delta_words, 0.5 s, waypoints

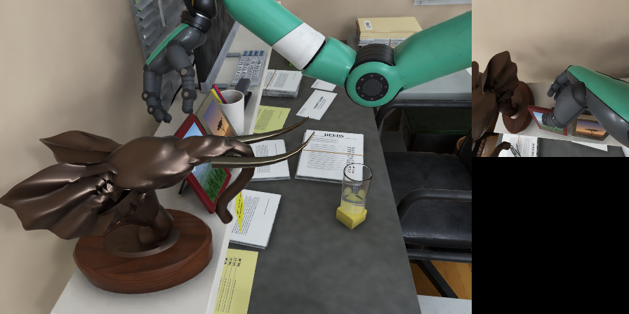R -155 368 645, 10 72 -68, -88 39 28, 46, tips 21 24 153, 29 91 155, 6 91 155. Camera 844, -5 61 79, 100 8 0

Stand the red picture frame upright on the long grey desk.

R down 2 tipaway 0 close 7t500505500i500495499m500496499
